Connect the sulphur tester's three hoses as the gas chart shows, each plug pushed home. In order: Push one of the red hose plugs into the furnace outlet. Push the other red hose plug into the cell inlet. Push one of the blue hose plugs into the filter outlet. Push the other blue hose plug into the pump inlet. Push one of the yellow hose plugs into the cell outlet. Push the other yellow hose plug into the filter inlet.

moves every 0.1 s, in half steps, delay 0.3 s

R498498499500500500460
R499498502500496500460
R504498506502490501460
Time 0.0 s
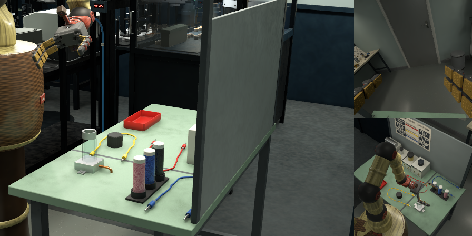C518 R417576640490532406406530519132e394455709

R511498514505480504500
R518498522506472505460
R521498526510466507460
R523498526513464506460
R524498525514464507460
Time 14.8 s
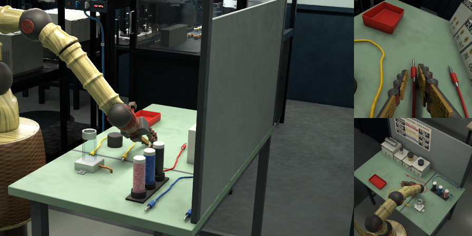C518 R484671729536558573592467481016e385562702

hold
hold
hold
hold
R498488504499506502500
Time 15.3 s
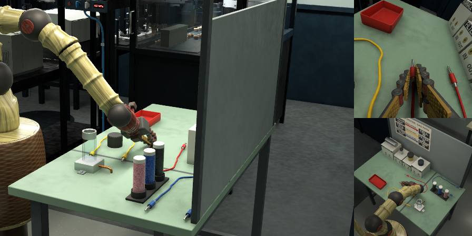C518 R484671730537558573592465481013e384562702

R505466509499514502500
R512436521497524501500
R518424533495532502500
R526436548492538503500
R534460558489540504500
R542480565488540506500
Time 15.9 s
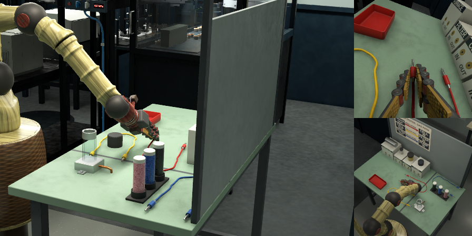C518 R488660735549560563587466465013e375554707

R543490567490540506500
R542496569490538506500
R542496571491538505500
R542496571494540504500
R543496572496542505500
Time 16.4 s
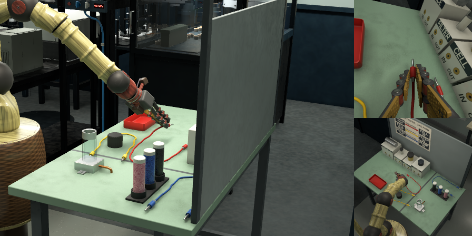C518 R497657750562567540574466442013e371547717

R545494573499542502500
R547496573500540500500e558504563
R544496574502540496500e547526564
R542494573501540494500
R542492573503540490500
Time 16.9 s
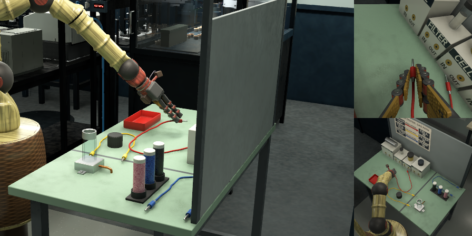C518 R509656768569571514550466420013e384542731

R543494572503540488500
R544494570502540487500
R544494570502538487500
R543494572502538487500
R542494571500538487500
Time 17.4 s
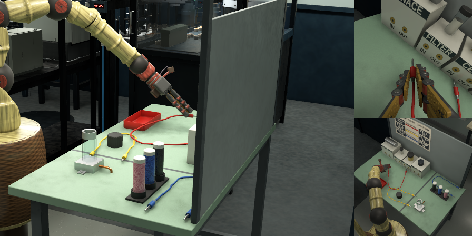C518 R520656787574566489517466408013e394552748

R542494565499536488500
R542498556499532488500
R545504541500528491500
R549510528499524493500
R552512516500522496500
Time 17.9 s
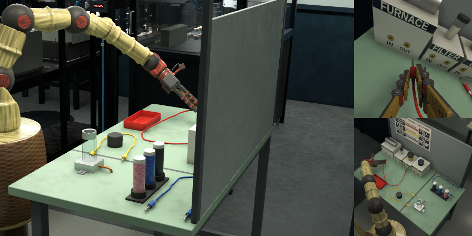C518 R532656806572559463481465408013e407569768

R549514508500518496500
R539514501500512496500
R527510495499506497500
hold
hold
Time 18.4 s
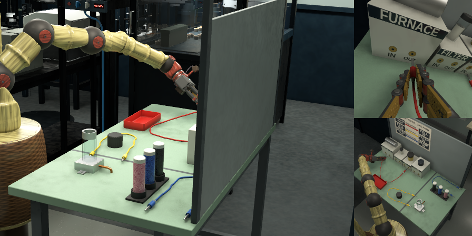C518 R544660809566557451466465413013e419588779

R496494498501500498500
hold
hold
hold
hold
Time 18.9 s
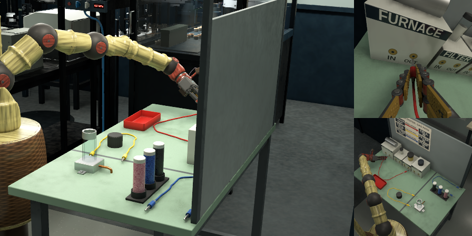C518 R545661809566556451464466413013e421591779

R495492496
R495492496
R495492496
hold
hold
hold
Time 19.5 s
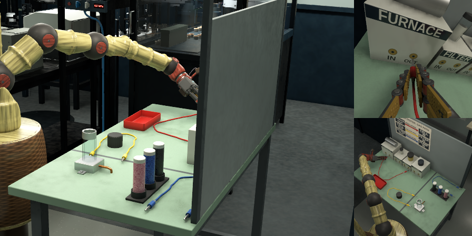C518 R545660809566556451464466413013e421590779

R497496496
R500496496502502501500
R503496493
R503496493501502503500
R503496493
R505496494
R508496493
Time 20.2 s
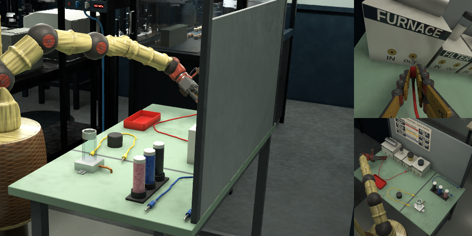C518 R546660808565557450464466413013e422591779

R508494493
R508494493
R508496493
R509496491
R508496493
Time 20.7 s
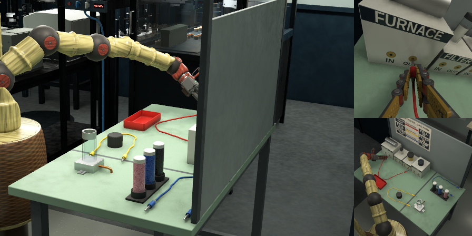C518 R548660807565558450464465413013e423592779

R508494493
R510494494
R512494493
R513494491500498496500
R513494491
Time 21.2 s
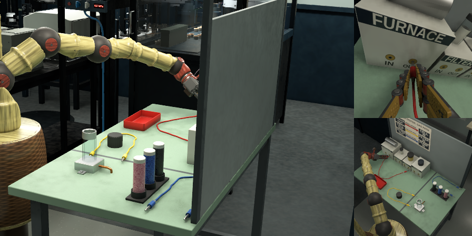C518 R551661806564558450464465413013e425594778

R511492490
R516492490
R519494489498498495500
R521494488
R524492487
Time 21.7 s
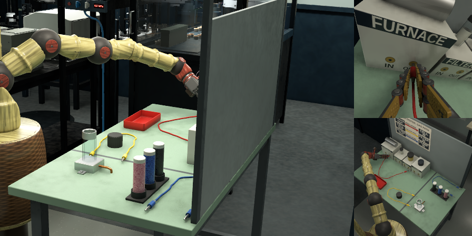C518 R552660806564558450464466413013e426596778

R527492484
R527494484
R524494487
hold
R511494492
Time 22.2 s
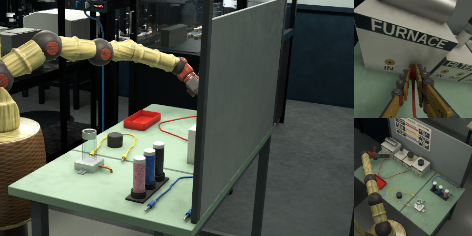C518 R556660804565557450464465414013e428598778

R506494492500498496500
R503496493
Re508506506
R503496493501500498500
hold
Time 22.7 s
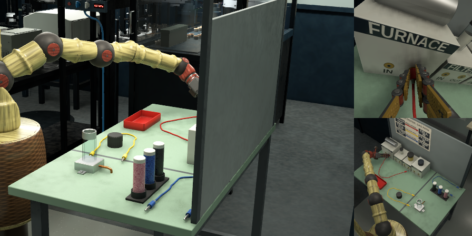C518 R556660804565557450464465413013e428598778

hold
R497496496
R492496498499500497515
hold
hold
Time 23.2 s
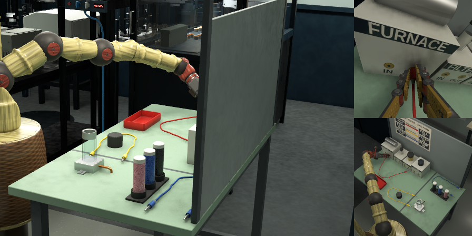C518 R556660804565557450464466413013e428597778

hold
hold
R495494497
hold
hold
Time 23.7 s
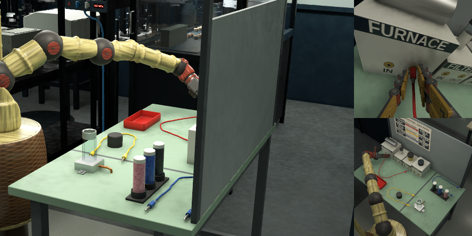C518 R555660804565556450463465414028e427596778

hold
R485482499500502500500
R469470501500508500500
R449460487501514498500
R435468465500520500500
R433480432500524500500
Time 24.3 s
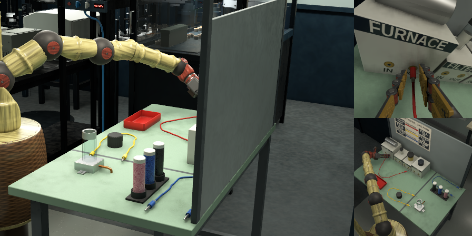C518 R554659805565556449463465414028e426593779

R434494411500528500500
R435504400500530500500
R435504400499530502500
R434504402499530502500
R435504400499530502500
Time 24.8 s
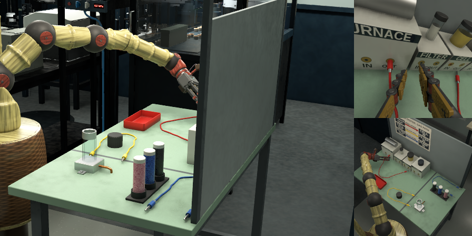C518 R537655789554556437445466424028e420579773

R438504406498528499500
R444502413498526499500
R455502432499520502500
R468500451499516502500
R482500473
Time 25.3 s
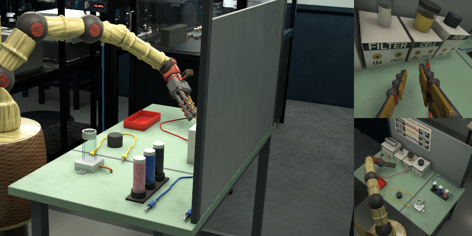C518 R523656768540555427430466437028e416570765

R492498489
hold
hold
R506506483
R514516467
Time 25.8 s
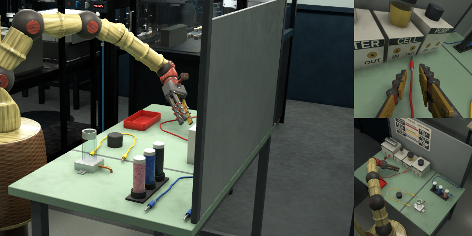C518 R517657760533555423425466443028e416568763

R525530448
R529540439
R524548441
R513546453
R503534470
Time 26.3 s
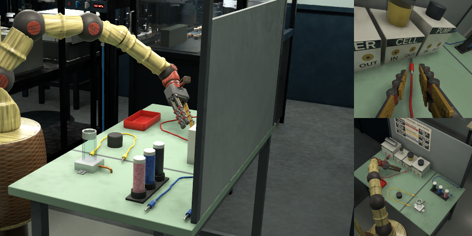C518 R522663751532555423425465444028e420572759

R496522485
R496508494
R495506496502500501472
hold
hold
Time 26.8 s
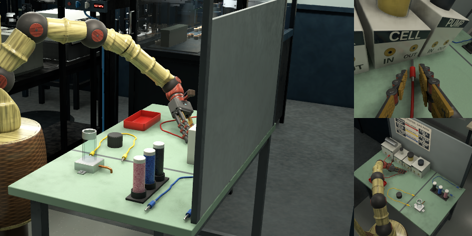C518 R524671745533555423425466443028e422575757

hold
hold
hold
hold
hold
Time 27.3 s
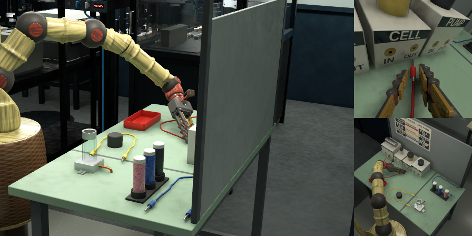C518 R524671745533556424425467443023e423575757

hold
hold
hold
hold
R490490502500496500500
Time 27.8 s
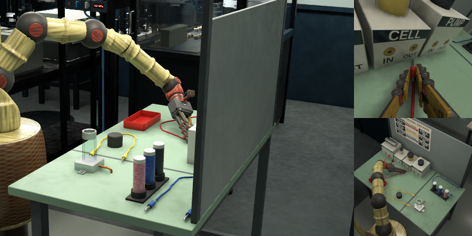C518 R524671744533555423425466443013e423576757

R482476509500490500500
R476458517500480500500
R476450522500474500500
R483456523500468500500
R491468523500466500500
R500478522500466500500
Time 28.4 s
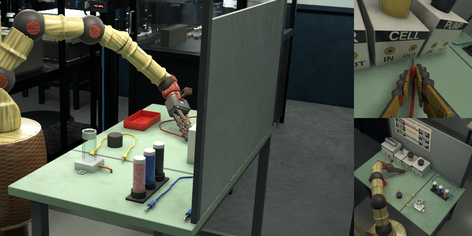C518 R521665748542555428433466435013e416566756

R503484521502466501500
R505490518502468501500
R507492514500472500500
R506496510500480500500
R508496506500486500500
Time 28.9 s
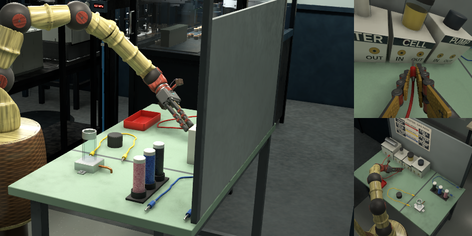C518 R520661753560555441453465419013e406557752

R505498503
Re495516496
hold
R496496498501498498500
hold
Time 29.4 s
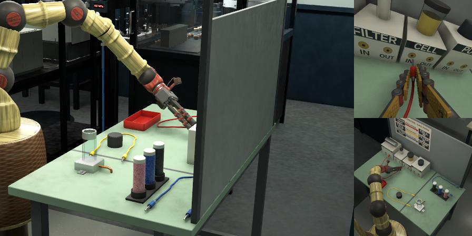C518 R523660755567555450464465414013e405556750

R497496496
hold
hold
hold
R502496496
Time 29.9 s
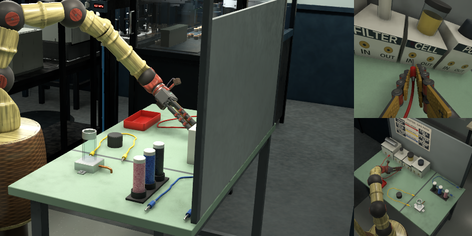C518 R522660755568555451464466413013e404556750

R507494495
R510494494500498500500
R510496494
R507496495
R507496495
R507496495
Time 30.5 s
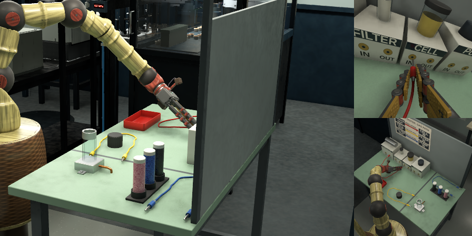C518 R524660755568555451465465413013e405556749

R510496494
R510496494
R510494494
R510496494
R510494494
